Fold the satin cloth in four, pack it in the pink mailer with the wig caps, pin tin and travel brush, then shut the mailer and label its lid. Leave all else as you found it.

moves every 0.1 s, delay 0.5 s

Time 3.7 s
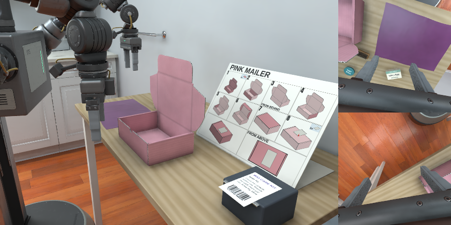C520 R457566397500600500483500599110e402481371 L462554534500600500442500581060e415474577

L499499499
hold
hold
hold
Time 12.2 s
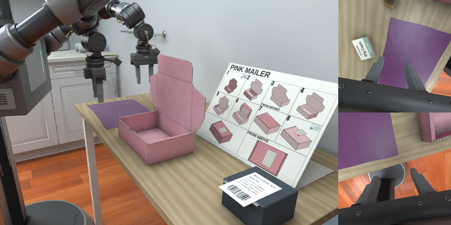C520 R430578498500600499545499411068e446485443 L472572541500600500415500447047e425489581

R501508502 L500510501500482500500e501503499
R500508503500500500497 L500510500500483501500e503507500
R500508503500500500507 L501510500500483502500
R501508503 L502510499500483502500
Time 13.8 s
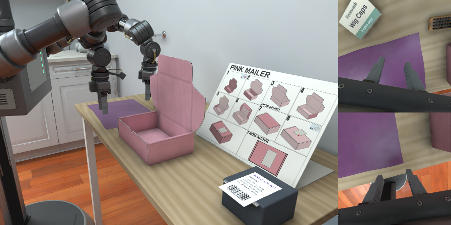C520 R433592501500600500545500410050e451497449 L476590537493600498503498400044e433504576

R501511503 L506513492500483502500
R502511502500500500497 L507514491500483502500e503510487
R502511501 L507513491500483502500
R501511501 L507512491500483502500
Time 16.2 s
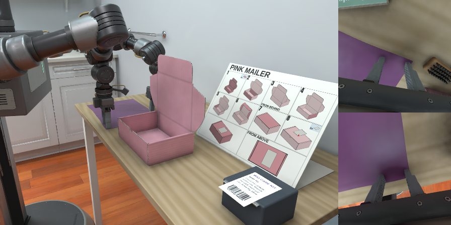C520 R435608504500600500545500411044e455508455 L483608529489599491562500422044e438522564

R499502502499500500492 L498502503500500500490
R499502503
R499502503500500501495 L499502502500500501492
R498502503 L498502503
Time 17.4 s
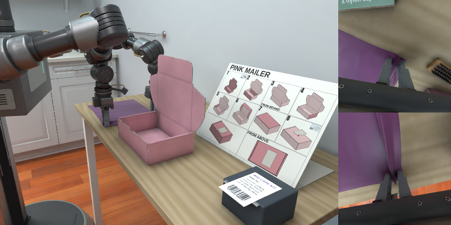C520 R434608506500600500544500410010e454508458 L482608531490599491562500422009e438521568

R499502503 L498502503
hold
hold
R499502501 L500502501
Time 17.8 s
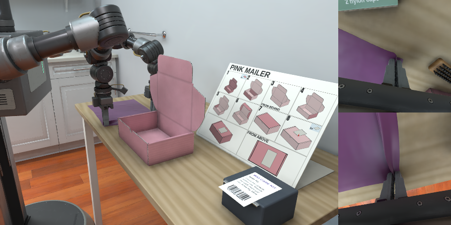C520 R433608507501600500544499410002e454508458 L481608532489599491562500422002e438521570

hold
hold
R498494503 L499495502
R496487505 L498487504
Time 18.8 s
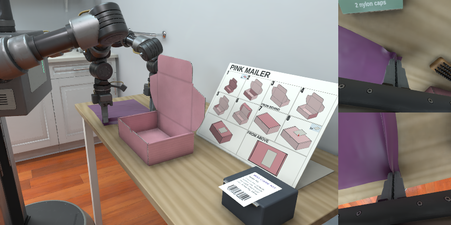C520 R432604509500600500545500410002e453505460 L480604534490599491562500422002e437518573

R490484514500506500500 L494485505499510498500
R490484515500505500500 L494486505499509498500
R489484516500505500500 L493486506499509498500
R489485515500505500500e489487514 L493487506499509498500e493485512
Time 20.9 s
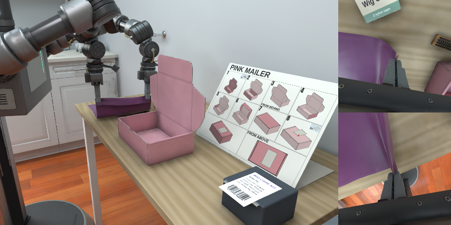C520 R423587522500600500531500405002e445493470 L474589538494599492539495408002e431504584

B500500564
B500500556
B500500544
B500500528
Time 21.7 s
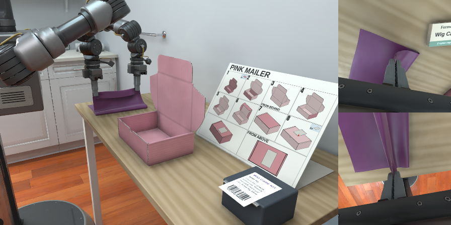C520 R412587547500600500558500419002e449493506 L456589579497599490565494424002e400504610

hold
R500499500500501500500 L500498500499501499500
R501493496500504500500 L503488494497505495500
R502486492500508500500 L506478488494510491500
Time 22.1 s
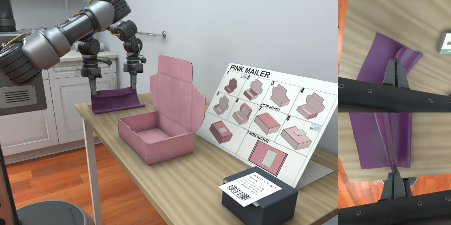C520 R411587550500600500561500421002e449493508 L453589583498599490568494427002e398504611

R502483489500510500500 L508473483492513489500
R503485488500510500500 L509475481492513489500
R505486488500506500500 L512477477495509493500
R507488487 L514480474
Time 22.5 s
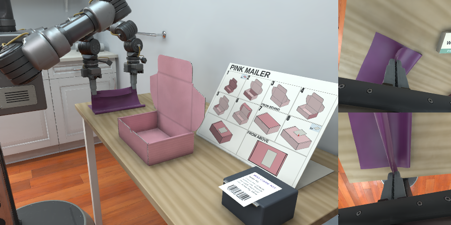C520 R411587550500600500561500420002e449493508 L453589583498599490567494426002e398504611

R507490486 L515483472
R507492486 L514487473
R506496488 L511493478
R505499490 L509499482
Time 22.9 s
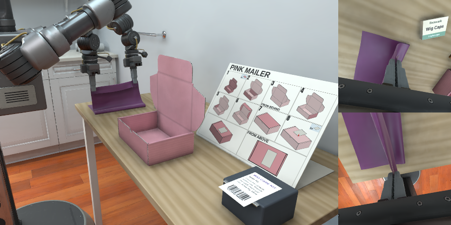C520 R412580545500600501549500413002e451488501 L457578576510597479551477417002e393500615

R505501491 L508503485
R505502490 L508505486
R505504490 L507509488
R504506492 L505512491500500499500
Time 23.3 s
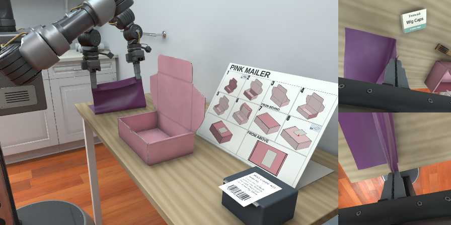C520 R415577540500600501548500413002e453486496 L462572566510597478550476417002e397497607

R500508500 L499514501
R495510509 L494514511
R492513515 L491515517
R491515517 L491517518
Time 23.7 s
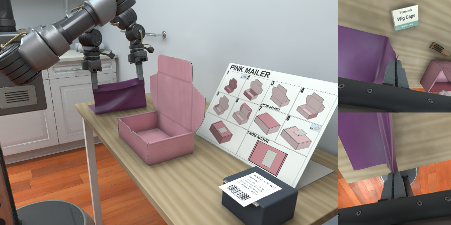C520 R417577536500600500549500413002e456487491 L466573559510597478550476417002e402499599

R491517517 L491520519500501500500
R491519517e492511522 L491521520500503499500
R490520518 L490522522499503498500
R489519518 L489521523499503498500
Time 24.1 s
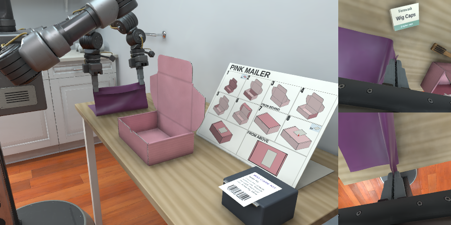C520 R417581536500600500549500413002e456490495 L465579560511597478549476417002e401503603

R489519519502500501500 L488521522e489509522
R490519519504501502500 L488521520
R491517519505501502500 L489518519
R491515519504500502500 L490515517
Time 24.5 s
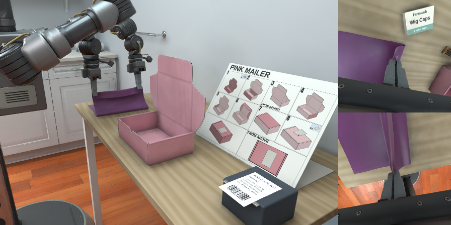C520 R414587543500600500549500413002e454494503 L462586567511597478548475416002e399506610

R492513517 L491513516
R492511514501500501500 L492512515
R493508512501500500500 L494509512
R494507510 L495507510
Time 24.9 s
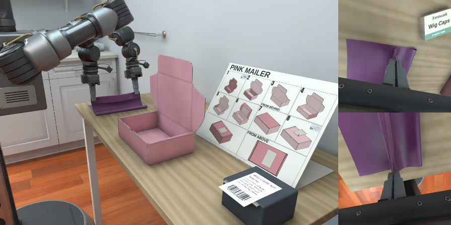C520 R409595551499600502548502412002e451500511 L457595576512597477545474415002e395511619

R496504506
L498501502
hold
hold
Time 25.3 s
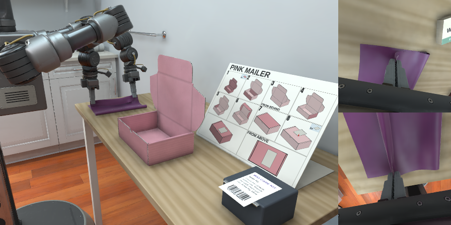C520 R405601558496600506548507412002e448507517 L453601583512596477545474415002e391515626

hold
R498502503501500501500 L499502503
R497504506503500502500 L498504505
R496505508503500502500 L498505506
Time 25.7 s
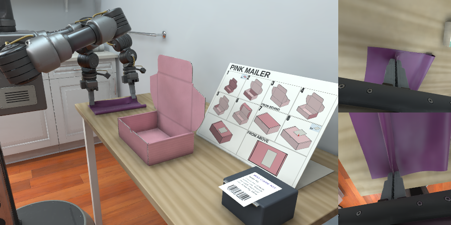C520 R404603561497600506548507413002e447508519 L452603585512597477545474415002e390516627

R496504508503500501500 L498505506
R496504509503500501500 L497504506
R496504509503500501500 L497504505
R498503506502500501500 L499502503
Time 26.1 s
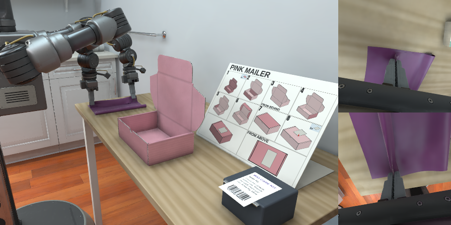C520 R404603561496600507548508413002e448509519 L452603586512597477545474415002e390516628

L500501501
hold
R499500499
hold
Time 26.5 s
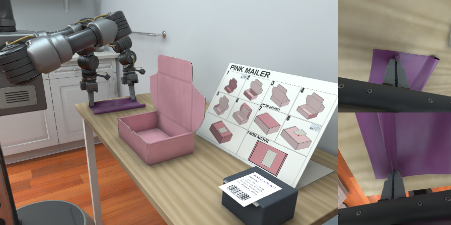C520 R402605564494599511548512413002e448511519 L451605588512597477545474415002e389517629

R499500500501500501514 L499500501500500500514
R499499501502500502508 L499499502500500500508
R499499502504500502516 L499499502500500500518
R499498503505500502500 L498498503
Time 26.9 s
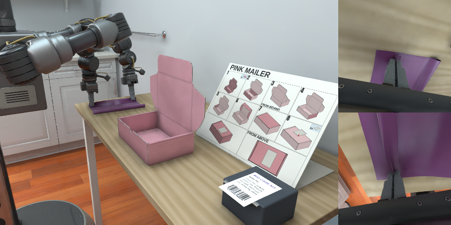C520 R402606566493599512548514413002e448512520 L451606589512597477545474415002e389517629

R498498504504500502514 L498497504500500500520
R498497505504500502500 L498496504
R497497505503500502507 L497495505500500500507
R497496505 L496495507
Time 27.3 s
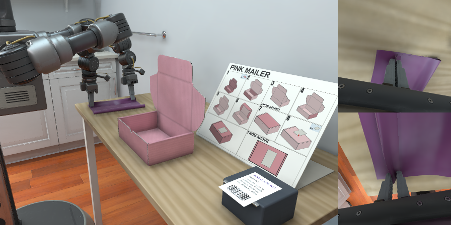C520 R401606566492599514548516413016e449512519 L450606589512597477545474415005e388517630

R496493506501500500507 L495493508500500500507
R496491506 L495492507
R497488504500500500500 L497489505
R499485501e497486497 L499486502501499501500
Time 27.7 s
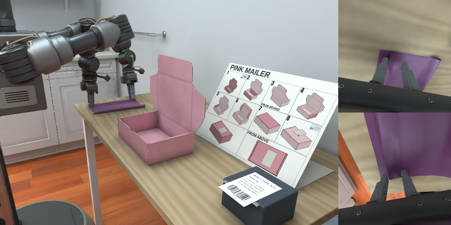C520 R401605568489597520547523415036e451514517 L449604591512597477545474415036e387516631

R501481499500500500504 L500482500501498501504
R502478497 L499479499500498501500
R503474496 L499475500500498501500e497481496
R503471494 L499471499500498501500
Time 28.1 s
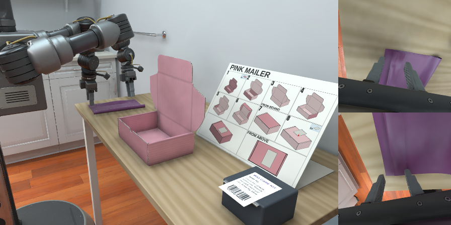C520 R399602570489597521547524415044e450512518 L448601594512596477545474415044e384514633

R503475493 L499475499500498501500
L499488499
R500497499500500500505 L500497500500500501505
hold
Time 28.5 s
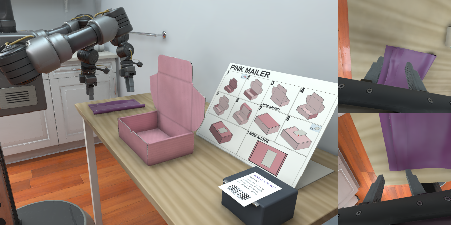C520 R399595570489597521547524415048e449506516 L447595594512597478547475416048e383511632

hold
R500500500500500500497 L500500499500500500497
hold
hold
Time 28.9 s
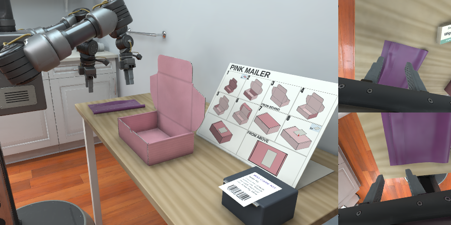C520 R400586567489597521547524415048e450500511 L447586594511597478550475417048e382504631

hold
R507509497497501499492 L502509491504501501492
R515518494495501498483 L504518482507501503483
R518522494494501497500 L505522479509501504500
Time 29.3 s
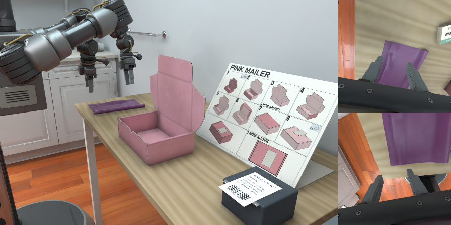C520 R400586568489597521547524415052e450500512 L447586594511597478550476417051e382504631

R517521495494502497492 L505521483509501504492
R512519496493502496500 L502519486509502504500
R508517497494501496497 L500517490509502504497
R506515497496501497500 L500516492507501503500
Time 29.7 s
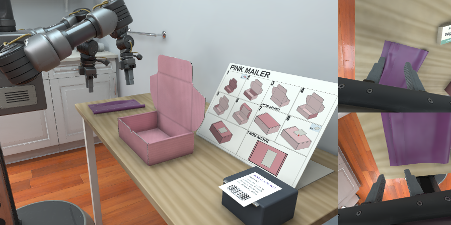C520 R401587568489597520547523414042e450500512 L447587593510597480549477416042e384504629

R504514497497501498497 L501515494505500502497
R503513498 L501513495503500502500
R502511499498500499497 L500511496503500502497
R501510499 L499509498503500501500
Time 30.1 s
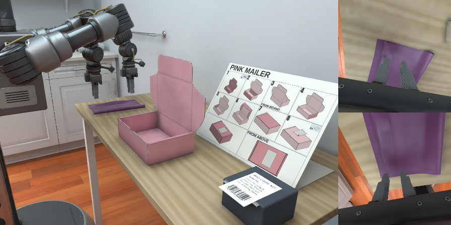C520 R409597565495599510545511412022e449505516 L449597585503600493548493413022e396507616

R500508499499500499500 L499507498503500501500
R500505499 L500504499502500501500
R500501499499500500500 L500502500
hold
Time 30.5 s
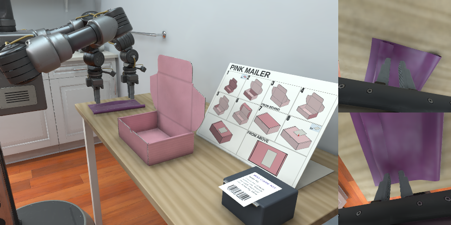C520 R410603564497600506545507411016e448509518 L449603583499600500548500412016e400510610

hold
hold
R500502500 L500502500
R499505501 L500505500
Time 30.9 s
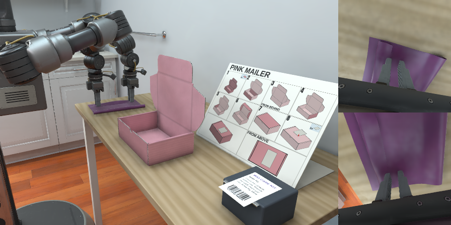C520 R410605564498600505545505411016e448510519 L449605582498600504548504412016e402511608

R499506501 L500506501
R500505501 L499505501
R500504500 L499504501
R499503500500500500507 L499503500500500500507
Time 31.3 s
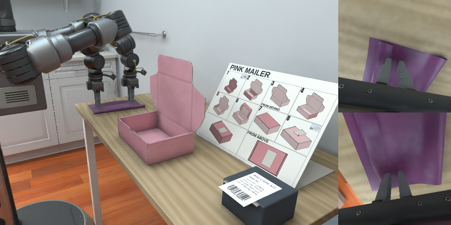C520 R410605564498600504545504411016e448510519 L449606582498600504548504412016e402511608

R499502501 L499502501
R499502502500500500514 L498502501500500500514
L498502502499500500500
R499501501499500500506 L499502502499500500506
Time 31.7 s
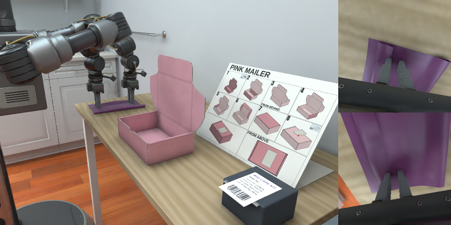C520 R410608564498600504545504411016e448512520 L449608583498600504548504412016e402513609

R499501503 L499502503
R499502504500500500507 L498501503500500500507
R498502504500500500500 L498501505500500500500
R498502504500500499506 L498501505500500500507
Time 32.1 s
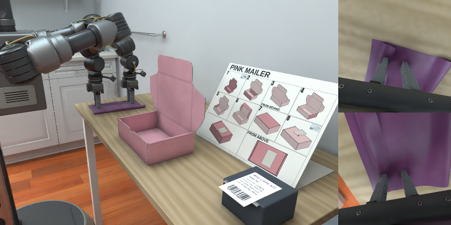C520 R410608565498600504545504411030e447512520 L449608583498600504548504412030e402513609

R497502505e494498505 L498501505499500500500
R497502505500500500507 L497501505499500500506
R497502506 L497501505
R498502506500500500500 L497501505
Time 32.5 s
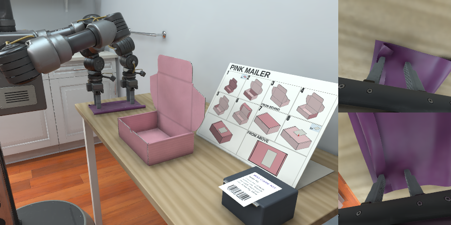C520 R409608566499600503545503411043e446512522 L448608584499600502548503412043e401513612

L498501504
R499502502
hold
hold
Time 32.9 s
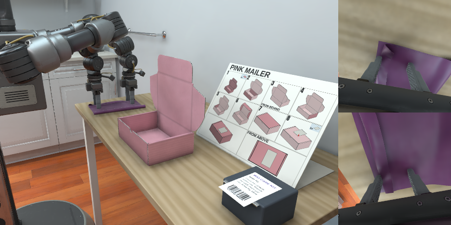C520 R408608568499600502545502411056e444511523 L447608586499600501548501412056e399513614

R499501502500500501506 L500501503500500500506
R499501503500500501512 L499501505500500500512
R498500503 L499501505
R498500502501500500511 L499500504
R499499501502500501500 L499499503502500501500
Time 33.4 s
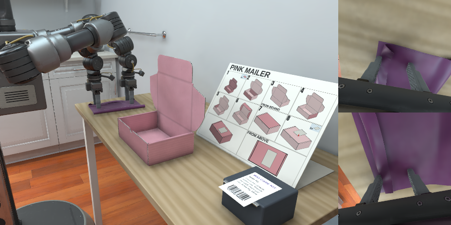C520 R408608569500600501545501411056e442512524 L446608587499600501548501412056e399513615

R499498502503500502500 L499498502503500502504
R499497502503500502500 L500497501504500502500
R499496501503500501500 L500496501504500502500
R499496501503500501500
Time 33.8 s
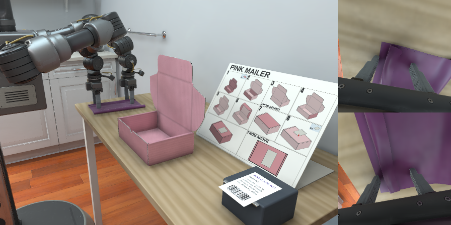C520 R407608570499600501545501411068e442512525 L446608588499600501548501412068e398513616

R500498501501500501506 L499498500
R500500500
hold
hold
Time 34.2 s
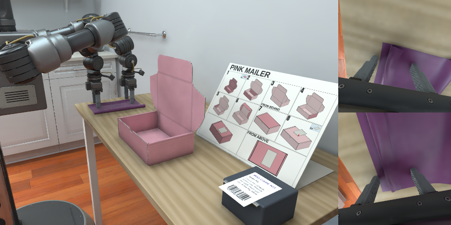C520 R407607570497600505545505411070e444512523 L446607589497600505548505412072e399511613

R500500500500500500497 L500500500
hold
hold
hold
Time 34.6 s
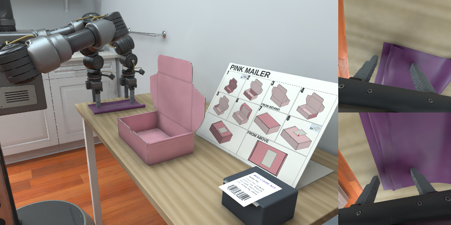C520 R407606570496600506545507411076e444511523 L446606589496600506548507412072e399511613

R503498493499500499491 L503499494499500499491
R507497486498500498482 L506497488498500499483
R508497484498500498500 L507497486497500499500
R507498486498500499491 L507498487497500498484
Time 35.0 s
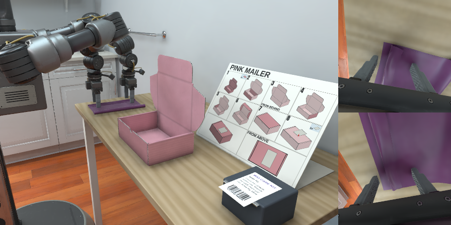C520 R407606570496600506545507411073e444512523 L446606589496600506548507412072e399511613

R505498490497500499500 L505499491
R503499493497500499500 L503500494498500499500
R501502497 L502502497498500499500
R501504499 L501504498
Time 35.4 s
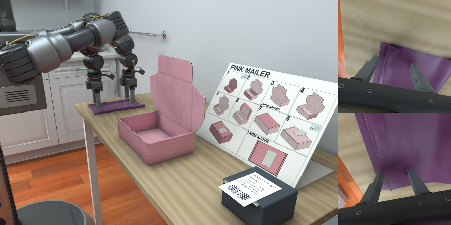C520 R408606568498600505545505411055e445511522 L447606587497600505548505412062e400511612

R500507500 L500506499e501501499
R500508500 L500507500
R499507500 L500505500
R500505500500500500507 L500504500500500500506
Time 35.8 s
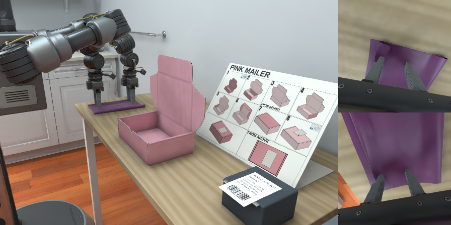C520 R411605563500600501545501411046e447509520 L449606583499600501548501412046e400512611

hold
R499504501500500500513 L499503501500500500513
R499504502 L499503502
R499503502500500500507 L499503503500500500507
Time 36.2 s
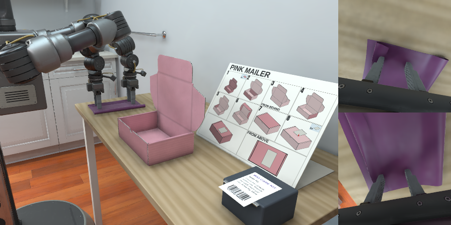C520 R411608563499600501545501411046e447511521 L449608583500600500548500412046e401513611

R499503503 L499503504
R499504504500500501507 L498503505500500500507
R498504505 L497503506
R497504505500500500507 L497503506500500501507
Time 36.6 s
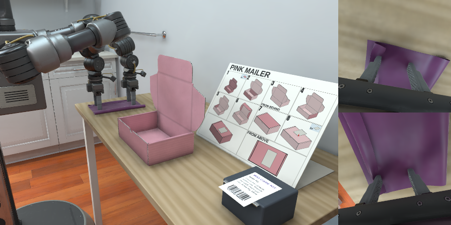C520 R411608563500600501545501411058e446511521 L449608583500600501548501412059e401513611

R497504506 L497503507
R497504505500500500507 L497503507500500500506
R497504506 L497503506
R498504506500500501507 L497503505500500500507
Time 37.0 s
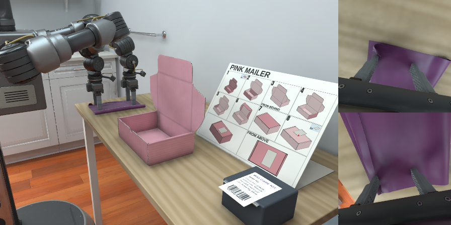C520 R410608564500600501545501411071e445512522 L448608584500600501548501412072e400513613

R498504505 L497503506
R498504504500500500507 L498503505500500501506
R498503504 L498503504
R499503503 L499503503
